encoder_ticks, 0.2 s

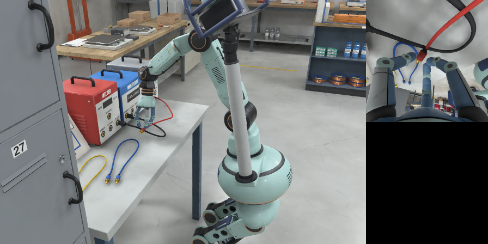R joints 6 13 108 -157 -55 -21, 420 32 935, -4 31 -95, -100 -2 3, 17, tips 0 -34 146, 7 3 146, -7 3 146. Torso joints 200. Base. Camera -302 1352 1696, 33 -83 -45, -93 -36 -1
2117,2197,3273,264,1419,1807,17,0,-34,146,7,3,146,-7,3,146,200,0,0,2048

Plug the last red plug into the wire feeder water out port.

2117,2219,3284,271,1447,1776,15,0,-34,146,5,3,146,-6,3,146,200,0,0,2048
